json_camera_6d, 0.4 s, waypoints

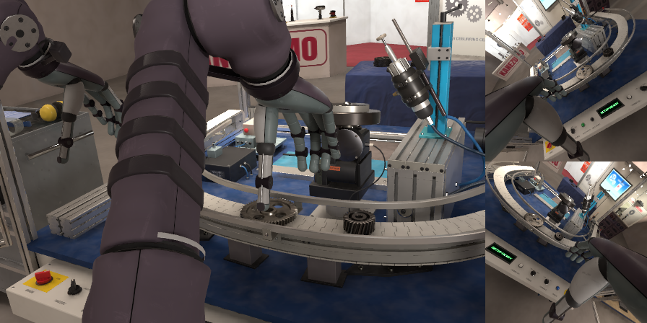R 57 25 614, 9 93 35, 49 -34 80, 114, tips 15 -24 137, 21 109 141, 4 109 141, -13 110 136, -28 111 118. L -249 -30 797, 9 93 35, -49 34 -80, 114, tips 15 24 137, 21 -109 141, 4 -109 140, -13 -110 136, -28 -111 118. Camera 670, -9 -93 -35
{"right": {"position": [0.057, 0.025, 0.614], "rotation": [-0.866, -0.101, 0.490, 0.493, -0.343, 0.800], "gripper": 0.114, "thumb": [0.015, -0.024, 0.137], "index": [0.021, 0.109, 0.141], "middle": [0.004, 0.109, 0.141], "ring": [-0.013, 0.110, 0.136], "little": [-0.028, 0.111, 0.118]}, "left": {"position": [-0.249, -0.030, 0.797], "rotation": [0.866, 0.101, -0.490, -0.493, 0.343, -0.800], "gripper": 0.114, "thumb": [0.015, 0.024, 0.137], "index": [0.021, -0.109, 0.141], "middle": [0.004, -0.109, 0.140], "ring": [-0.013, -0.110, 0.136], "little": [-0.028, -0.111, 0.118]}}

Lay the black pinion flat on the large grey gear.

{"right": {"position": [0.047, -0.073, 0.577], "rotation": [-0.866, -0.100, 0.490, 0.493, -0.344, 0.800], "gripper": 0.114, "thumb": [0.015, -0.024, 0.137], "index": [0.021, 0.109, 0.141], "middle": [0.004, 0.109, 0.141], "ring": [-0.013, 0.110, 0.136], "little": [-0.028, 0.111, 0.118]}, "left": {"position": [-0.259, -0.129, 0.761], "rotation": [0.866, 0.100, -0.490, -0.493, 0.344, -0.800], "gripper": 0.114, "thumb": [0.015, 0.024, 0.137], "index": [0.021, -0.109, 0.141], "middle": [0.004, -0.109, 0.140], "ring": [-0.013, -0.110, 0.136], "little": [-0.028, -0.111, 0.118]}}
